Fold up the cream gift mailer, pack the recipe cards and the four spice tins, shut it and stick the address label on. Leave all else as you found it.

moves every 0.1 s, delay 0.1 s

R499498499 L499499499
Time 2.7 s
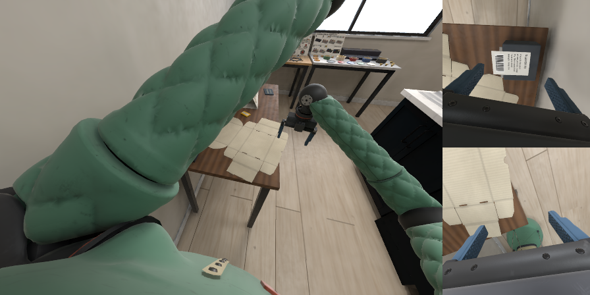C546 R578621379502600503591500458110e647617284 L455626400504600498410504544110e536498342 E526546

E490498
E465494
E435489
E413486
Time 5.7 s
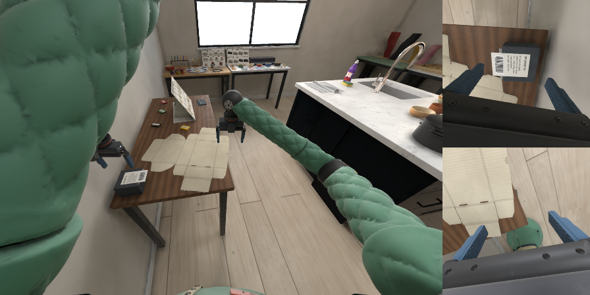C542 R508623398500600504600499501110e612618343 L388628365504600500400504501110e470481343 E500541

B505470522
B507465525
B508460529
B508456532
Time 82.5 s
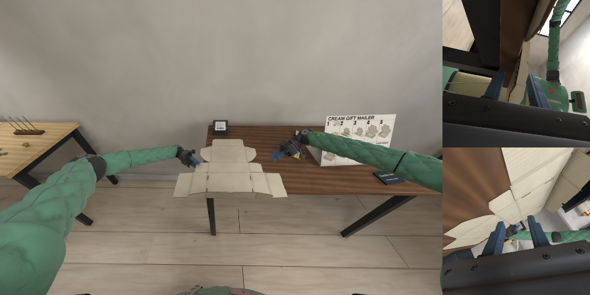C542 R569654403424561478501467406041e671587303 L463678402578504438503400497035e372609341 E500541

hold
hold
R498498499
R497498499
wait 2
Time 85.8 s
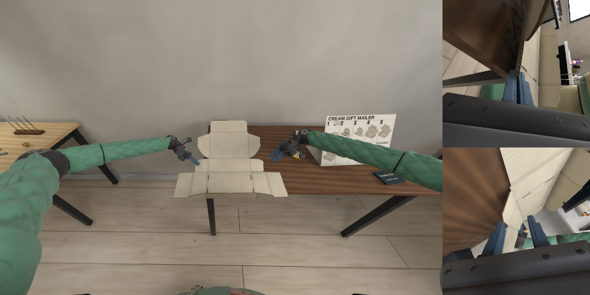C542 R569653403424561478501467406041e671587303 L464670401579547460502433426002e350593331 E500541

L499496495515501501500e493496495
L499497494515500501500e493497494
L499496494515500500500
L499496494515500500500
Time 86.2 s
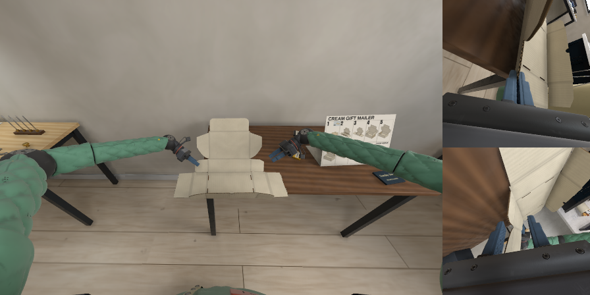C542 R569654403424561478501467406041e671587303 L463669399579554471502450413002e344591327 E500541

L500497494515500500500
L499497494515500500500
L499497494514500500500
L499498494514500500500
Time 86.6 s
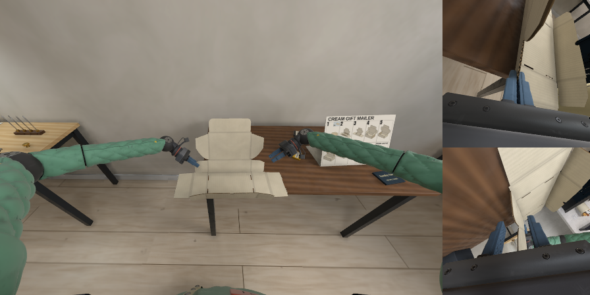C542 R569654403424561478500467406041e671587303 L463668398579559483503469405002e339589322 E500541

L500498494515501500500
L500497494515500500500
L499497494514500500500
L499498494514500500500e495499495
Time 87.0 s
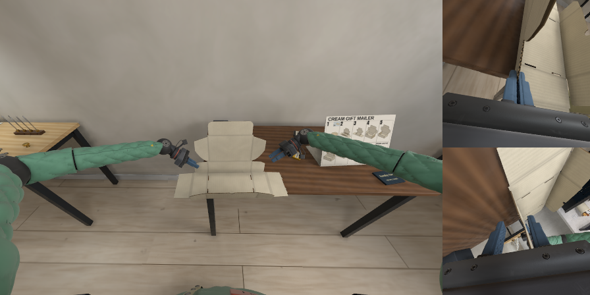C542 R569654403424561478500467406041e671587303 L464667396579562495503489401002e335588317 E500541

L499499494515500500500e495499494
L499499494514500500500
L499499494511501500500
L499500496507501500500
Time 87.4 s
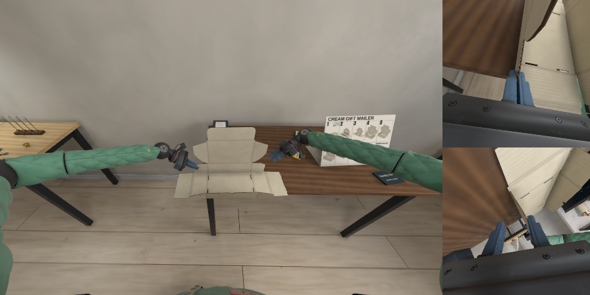C542 R569654403424561478500467406041e671587303 L463666394578562507502508400002e332587313 E500541

L500499498504500500500
hold
hold
hold
hold
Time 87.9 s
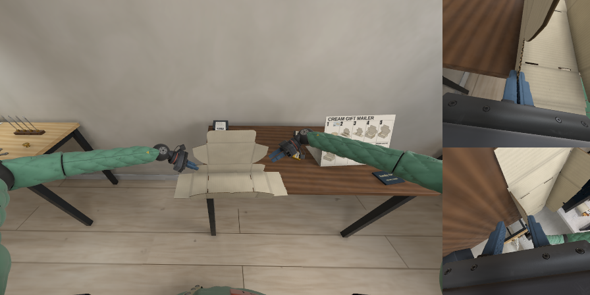C542 R569654403424561478500467406041e671587303 L463666394578562509502511401002e331587313 E500541

L500499499
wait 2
L500499498504500499500
L500499497507500499500
L500500495510500500500
L500500494512501500500
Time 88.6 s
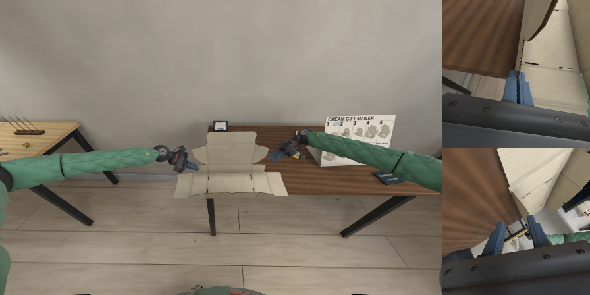C542 R569654403424561478500467406041e671587303 L464666393579560513503517402002e330587311 E500541

L499500494513501500500
L499501494513500500500
L500501494513500500500
L500500495512500500500
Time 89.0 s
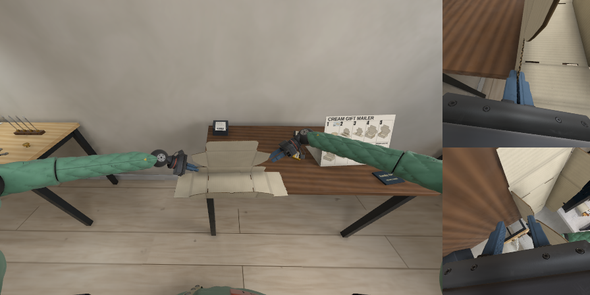C542 R569654403424561478500467406041e671587304 L464666391579557523503535406002e328587308 E500541

L499500495512501500500e499502498
L499501495512501500500
L500501494513500500500
L501501494512500500500
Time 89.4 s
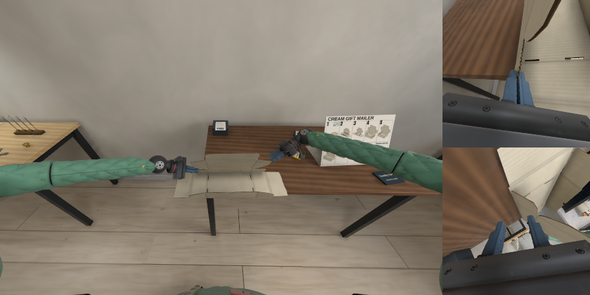C542 R569654403424561478500467406041e671587304 L463667390579552533502551414002e326585306 E500541

L502500494512501500500e500511496
L502501493512501500500e499523489
L501502493513500499500e499530483
L501502494513500499500e500533481
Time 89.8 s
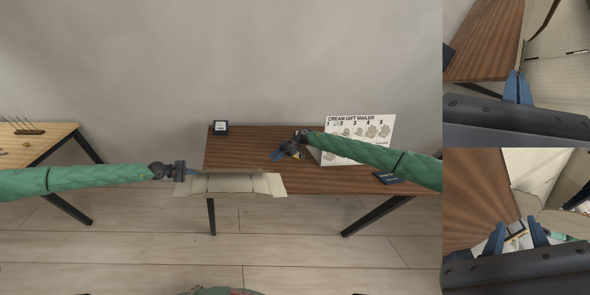C542 R569653403424561478500467406041e671587304 L463667388579546541502565424002e324593300 E500541

L500502494513500500500e501534480
L501503495512500500500
L501503495512500499500
L502503495512500500500
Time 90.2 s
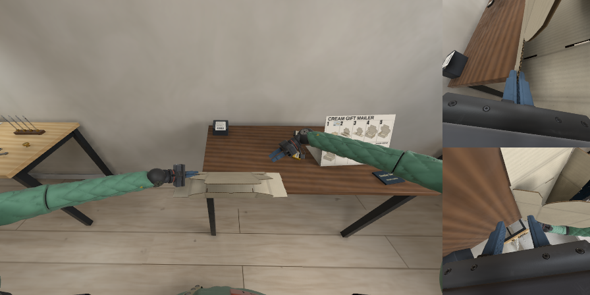C542 R569653403424561478500467406041e671587304 L463667387579537549502578437002e324606290 E500541

L501504496510500500500
L500504498508500501500
L500505499506499501500
hold
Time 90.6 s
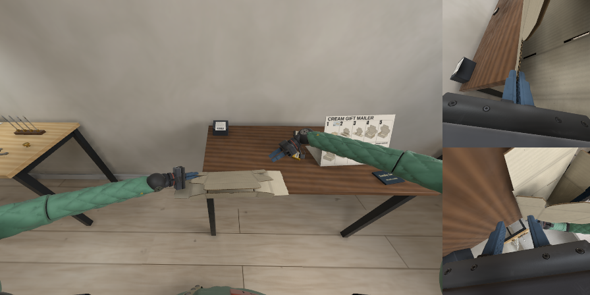C541 R569653404424561478500467406041e671587304 L463667386580531552503584445004e324611286 E500541

hold
hold
hold
hold
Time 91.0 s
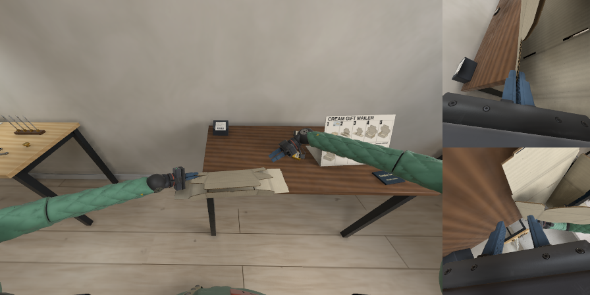C541 R569653404424561478500467406041e671587304 L463667386579531552503584446004e325612285 E500541

hold
hold
hold
hold
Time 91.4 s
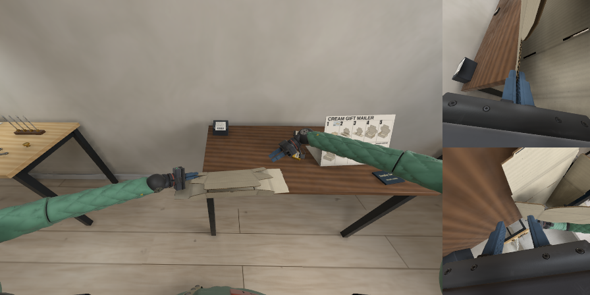C541 R569653404424561478500467406041e671587304 L463667386579531552503584446004e325612285 E500541

hold
L501502500499500501500
L501501502495500501500
L502499504491499501500
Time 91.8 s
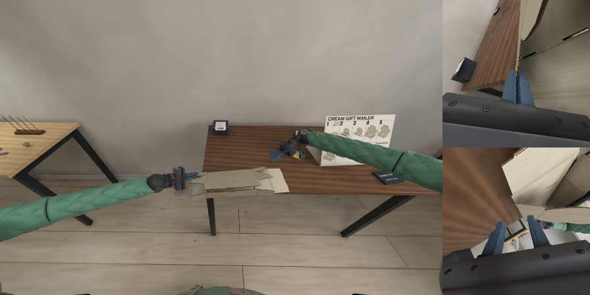C541 R569653404424561478500467406041e671587304 L463667386580533551503582443003e324608288 E500541

L501497505487499501500e503477526
L500496504485500501500e504473528
L499494504485500500500e504473526
L500494503485500500500e506478524
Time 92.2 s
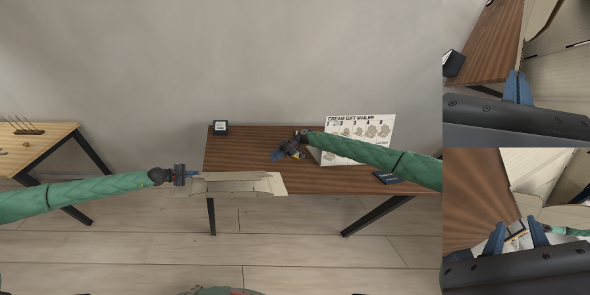C542 R569653403424561478501467406041e671587304 L463667388579543544502569428002e324598296 E500541

L501494503485500500500e507487520
L501495503484500500500
L501496504484500500500
L501496505485500500500
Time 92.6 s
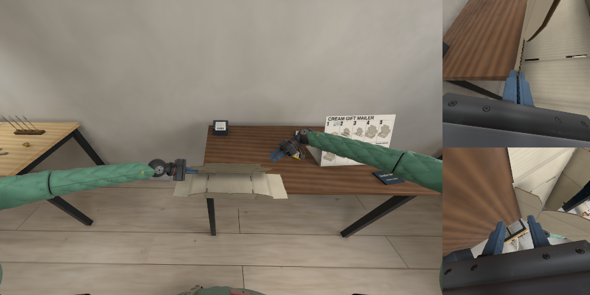C542 R569653403424561478500467406041e671587304 L463666390579552532502550413002e326594302 E500541

L500497504485500501500
L499497505485500501500
L499498506485500500500
L500498506484500500500
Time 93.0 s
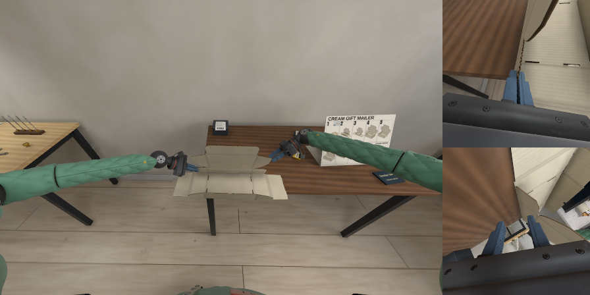C542 R569653403424561478500467406041e671587304 L464666392579559519502528404002e329594306 E500541

L500498505485500500500
L500498505485500500500
L499499505485500500500e513501517
L499499505484499500500
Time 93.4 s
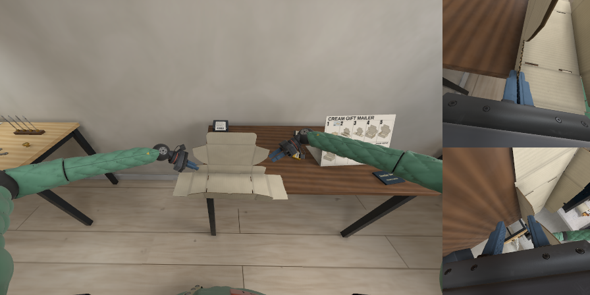C542 R569653403424561478500467406041e671587303 L464666395579562504502505400002e333594312 E500541

L499499505485499500500
L500500505485500500500
L500500505486500500500
L500500504489500500500
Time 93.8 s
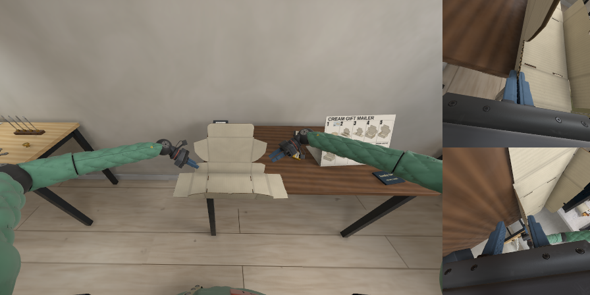C542 R569654403424561478500467406041e671587303 L463668397578561490502481402002e337595317 E500541

L500499502493500500500
L499499500496500500500
hold
hold
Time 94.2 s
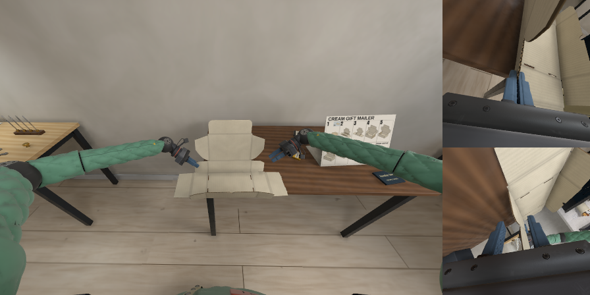C542 R569654403424561478501467406041e671587303 L463668397578560484502472404002e339595319 E500541

R493503498501499500496
R486509498502498501491
R479515497502496501500
R475518495502496501482
